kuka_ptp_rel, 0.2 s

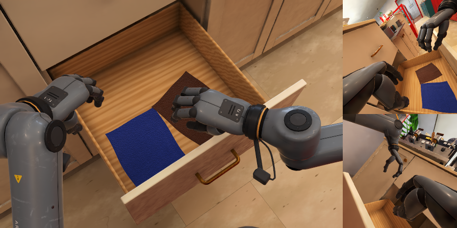R joints 7 61 -57 130 -38 -33 83, 448 -53 778, 48 29 -82, 70 44 57, 19, tips 17 29 124, 25 64 125, 6 64 124, -14 65 121. L joints 21 28 -15 113 58 -80 -24, 560 108 804, 7 -12 -99, -47 87 -14, 43, tips 17 -17 124, 26 -77 125, 6 -77 125, -15 -77 121. Torso joints 528. Camera 222 138 1464, 34 -23 -91, -56 -83 1

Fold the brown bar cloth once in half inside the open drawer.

R: PTP_REL {A1 15.45, A2 4.32, A3 -5.31, A4 -1.85, A5 23.01, A6 -0.61, A7 -7.96}
R: GRIP(18.9)
L: PTP_REL {A1 0.07, A2 0.01, A3 0.02, A4 0.09, A5 0.01, A6 -0.10, A7 0.11}
L: GRIP(43.3)
SET_torso({t1 -0.9})
